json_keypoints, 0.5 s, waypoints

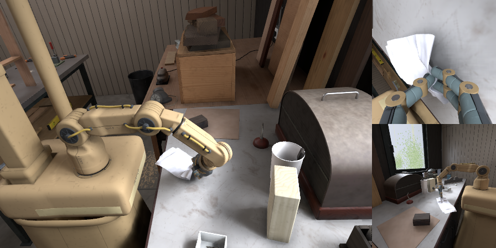R 387 76 39, -34 54 -77, 41 -65 -64, 0, tips 0 -6 123, 10 3 124, -10 4 124. Camera 436 -550 644, -9 84 -54, 99 5 -9
{"arm": {"points": [428.1, 10.6, 131.1, 383.2, 82.3, 45.4, 391.4, 69.3, 32.6], "thumb": [0.0, -5.9, 122.7], "index": [9.7, 2.9, 123.6], "middle": [-9.7, 3.7, 123.7]}}

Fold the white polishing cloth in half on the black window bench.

{"arm": {"points": [410.7, -76.2, 121.5, 381.7, 6.6, 39.0, 386.6, -7.4, 25.6], "thumb": [0.0, 0.4, 120.1], "index": [9.7, -2.6, 121.2], "middle": [-9.7, -2.2, 121.2]}}
